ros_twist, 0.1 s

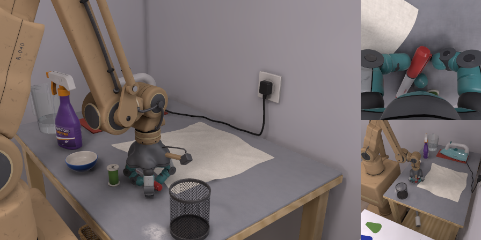R 394 58 869, 0 0 -100, -100 7 0, 35, tips 0 -27 109, 25 14 110, -24 14 110. Camera -31 -618 1355, 57 74 -37, 79 -61 0

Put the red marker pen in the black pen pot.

twist: {linear: {x: 0.000, y: 0.000, z: 0.000}, angular: {x: 0.00, y: 0.00, z: 0.00}}
gripper: {position: 0.026}
thumb: {thumb_x: 0.000, thumb_y: 0.022, thumb_z: 0.003}
index: {index_x: -0.010, index_y: -0.016, index_z: 0.002}
middle: {middle_x: 0.010, middle_y: -0.016, middle_z: 0.002}
